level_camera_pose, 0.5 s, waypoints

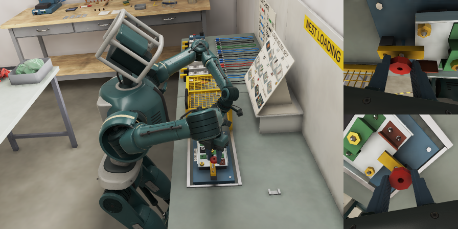R 80 884 1063, 0 100 0, 81 0 -59, 33. L 93 906 1329, -42 89 17, -36 1 -93, 32. Base. Camera 986, -6 52 85, 99 11 0
R520721516500600500581500441033 L523727582458589517464501407032 B500500500

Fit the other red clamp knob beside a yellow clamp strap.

R518723517500600501588501452001 L523727582458589517464500407000
